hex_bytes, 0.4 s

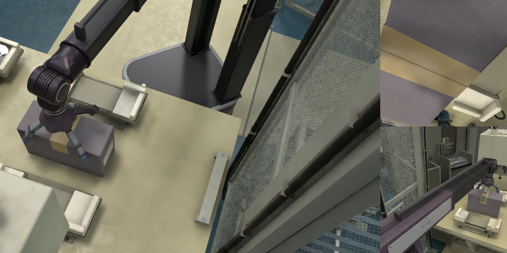R -208 1044 521, 0 100 0, -29 0 -96, 142, tips 0 -92 141, 81 46 141, -82 47 139. Camera 1190, 12 87 48, 99 -14 0

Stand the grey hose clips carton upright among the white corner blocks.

8028027CE80080080000080080C7FF800800800800800800
